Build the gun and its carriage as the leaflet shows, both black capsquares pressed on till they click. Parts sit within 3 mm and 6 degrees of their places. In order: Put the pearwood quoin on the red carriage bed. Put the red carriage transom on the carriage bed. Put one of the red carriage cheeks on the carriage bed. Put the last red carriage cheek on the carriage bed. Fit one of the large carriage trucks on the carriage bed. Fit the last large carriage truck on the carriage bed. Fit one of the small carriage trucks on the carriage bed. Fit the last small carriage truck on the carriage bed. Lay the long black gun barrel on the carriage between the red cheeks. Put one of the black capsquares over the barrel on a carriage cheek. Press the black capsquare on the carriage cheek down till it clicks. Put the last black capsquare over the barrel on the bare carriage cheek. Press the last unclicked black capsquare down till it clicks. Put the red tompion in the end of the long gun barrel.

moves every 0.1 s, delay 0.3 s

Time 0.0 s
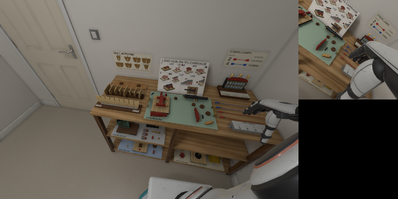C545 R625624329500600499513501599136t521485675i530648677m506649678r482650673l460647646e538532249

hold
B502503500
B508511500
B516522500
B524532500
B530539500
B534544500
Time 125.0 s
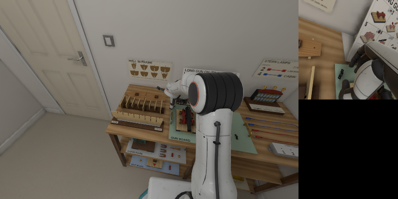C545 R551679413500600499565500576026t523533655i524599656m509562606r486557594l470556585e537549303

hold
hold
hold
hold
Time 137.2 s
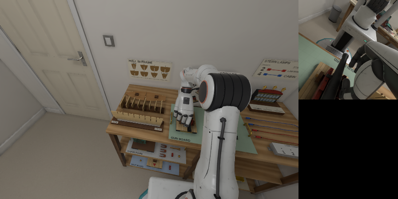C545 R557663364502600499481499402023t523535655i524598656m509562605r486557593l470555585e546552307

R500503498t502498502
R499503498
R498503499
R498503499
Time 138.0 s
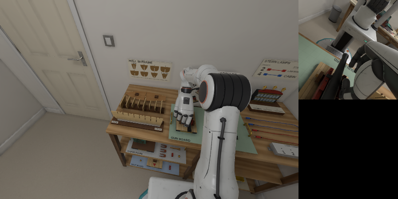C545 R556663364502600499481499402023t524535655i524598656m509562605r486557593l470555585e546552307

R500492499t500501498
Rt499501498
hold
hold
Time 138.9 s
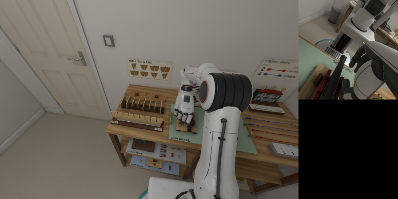C545 R556660364502600498481498402024t523535654i524598656m509562605r486557593l470555585e546552306

R539500493
R550509491
R555512490
R556514489
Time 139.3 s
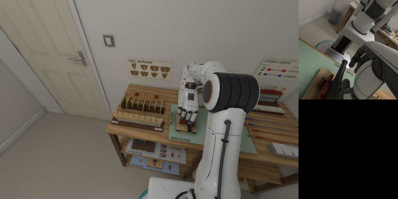C545 R563655363502600498481499402025t523534654i524599656m509562605r486557593l470555585e548550304

R557514489
R555514490500500500500
R555513490
R556514490
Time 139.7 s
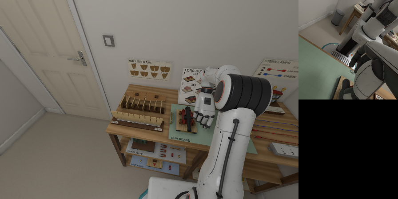C545 R586660359501600498481498402025t523534654i524599656m509562605r486557593l470555585e557552304

R555513490501499499500
R556513490
R555513490
R553513491
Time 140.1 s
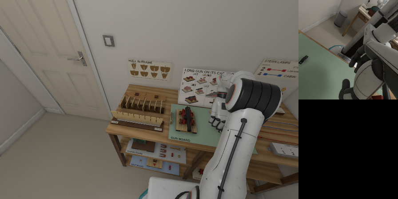C545 R611667355499600498481498402025t523534654i524599656m509562605r486557593l470555585e568558306

R549513492
R534515494
R520516496
R507510499
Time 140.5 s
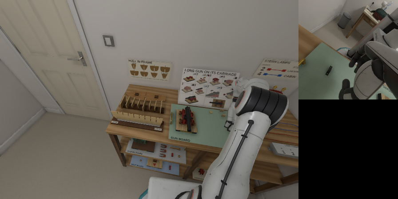C545 R634673350499600498481498402025t523534654i524599656m509562605r486557593l470555585e579566308

hold
hold
hold
hold
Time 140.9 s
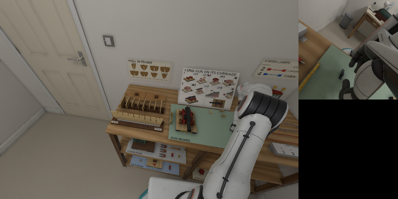C545 R642679349499600498481498402025t523534654i524599656m509562605r486557593l470555585e585572309

hold
hold
R499499500
hold
R499499499
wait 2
R501509495501500500500
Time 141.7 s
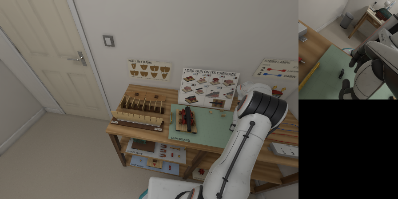C545 R642678349500600498481498402025t523534654i524599656m509562605r486557593l470555585e585572309

R503518492
R503520494
R501516497
R499509499
hold
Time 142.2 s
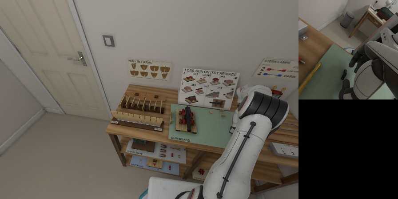C545 R643684347500600499481499402025t523534654i524599656m509562605r486557593l470555585e586573309

hold
hold
R500500499
Rt500504500i500497500
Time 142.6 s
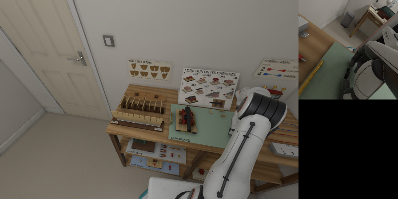C545 R643687347500600499481499402025t523534654i524599656m509562605r486557593l470555585e587574310

Rt501507500i501495500
hold
Ri500495500
Ri500495500
Rt500501500i500495500
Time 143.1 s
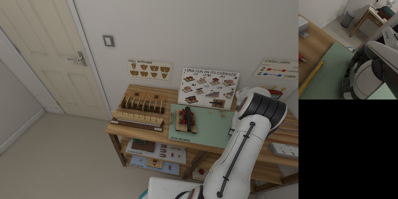C545 R643687347500600499481499402018t524539654i524596656m509562605r486557593l470555585e587574309

Rt499499499i500499499
Rt500502498i501498498m500500497r500500497l500501497
Rt500504498i501496498m500499495r500500496l501501496
Rr500500496l501501496
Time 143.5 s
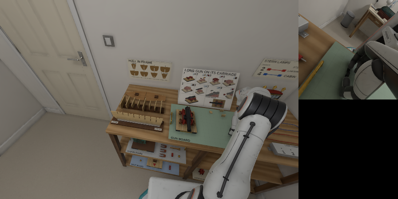C545 R643687347500600499481499402016t524539655i524592657m509562605r486557593l470555585e587574309

Rt501506499i501494499m500500495r500500496l501501496
Rm500500495r499500496
Rm500500496r499501496l500501497
Rm500500496r500501496l500501497
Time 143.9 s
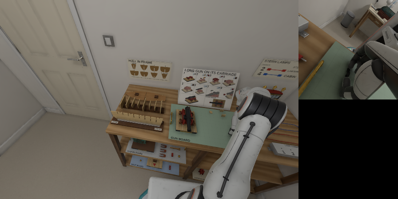C545 R643687347500600499481499402016t524539654i525592656m509561600r486557589l470556580e587575309

Rm500500496r500501496l500501497
Rm500500496r500501496l500501497
R499498499m500501497l500501497
R499496499m500502498r499502498l500501498
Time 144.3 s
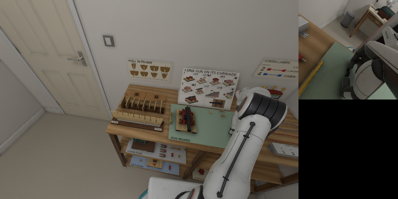C545 R643687347500600499481499402016t524539655i525592657m509561594r486558584l470558576e587574309

R499493499
R499491499m500502498r499502499
R499489499
R499488499
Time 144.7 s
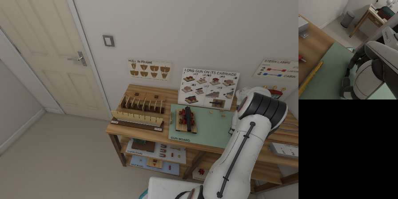C545 R643686347500600499481499402016t524539655i525592657m509563590r486560580l469559572e587574309

R500487500
R500488500
R499493499
R499498499
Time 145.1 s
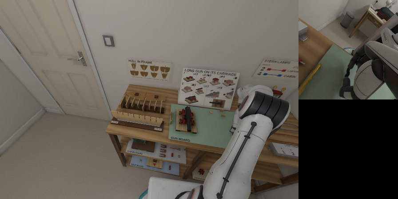C545 R643682347500600499481499402017t524539655i525592657m509564589r485561580l469559572e586572308

hold
hold
R496486500500496500500
R492471501500490500500
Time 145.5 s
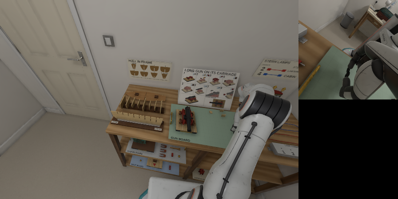C545 R643679347500600499481499402017t524539655i525592657m509564589r485561580l469559572e585571308

R486456503500482500500
R482451504500475500500
R480448505500470499500
R481451504499469499500
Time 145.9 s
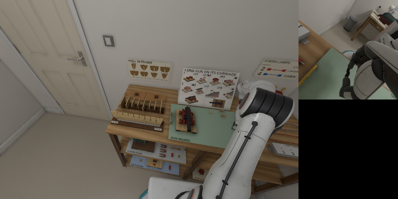C545 R641671348500600500492500400017t524539655i525592657m509564589r485561580l469559572e582567306

R483453504499469500500
R484455504499470500500
R484457504499470499500
R484459504500469499500
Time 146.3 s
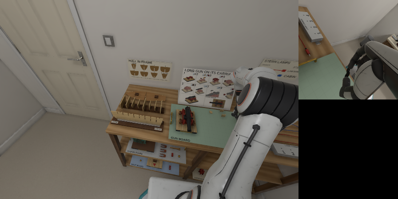C545 R633650350500600500537500407017t524539655i525592657m509564589r485561580l469559572e568551297

R483461504500469500500
R481463504500470500500
R477468505500471499500
R472474507501470499500
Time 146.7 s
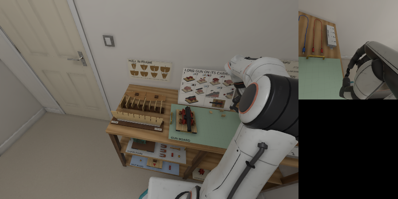C545 R627631352500600500576500434017t524539655i525592657m509564589r485561580l469559572e556539283

R467482509501470500500
R464489510501470500500
R462496510501469500500
R461501510501469501500
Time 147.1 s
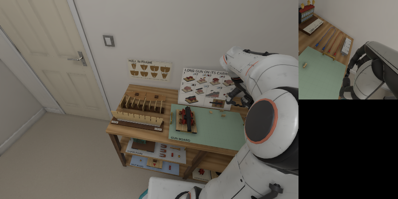C545 R616619356501600500597499476017t524539655i525592657m509564589r485561580l469559572e546533266

R463508511501470501500
R464515511501470501500
R468523509502470502500
R472529508502469502500
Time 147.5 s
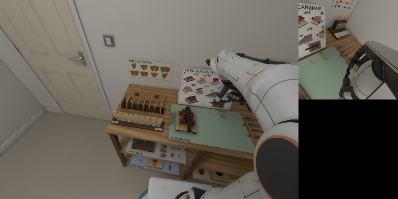C545 R599618361501600499597499523017t524539655i525592657m509564589r485561580l469559572e541532252

R476536507502470501500t502506498i500494497
R479540507502470502500
R482540505502473502500
R485535505502477502500
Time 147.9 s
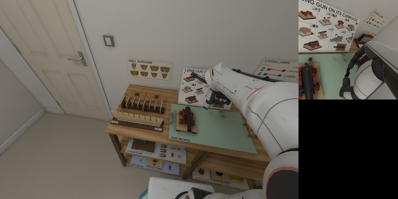C545 R586629365501600499576500565017t524539655i525592657m509564589r485561580l469559572e539532245

R487530504502482502500
R490525503502486501500
R491521503501489501500
R492520502501491501500
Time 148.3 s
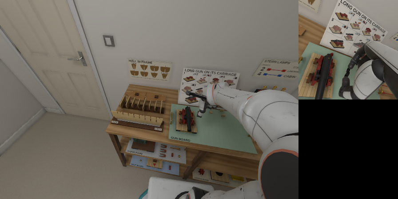C545 R577646368500600499544501590017t526539655i524592656m509564589r485561580l469559572e539532248

R493517502501492501500
R494515502501493501500
R495514502501495502500
R496512501500496501500
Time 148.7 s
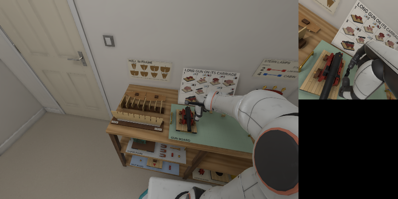C545 R573655369500600500527500596017t526539655i524592656m509564589r485561580l469559572e541532254

R498510500500497501500
R499509500
R500505499
hold
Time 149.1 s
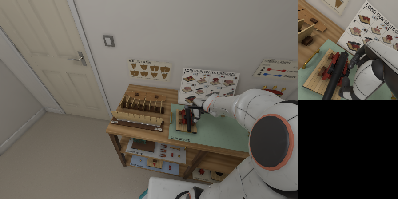C545 R571660370499600500519500598017t526539655i524592656m509564589r485561580l469559572e543532259

hold
Rt499507498
R500500500500499500500
hold
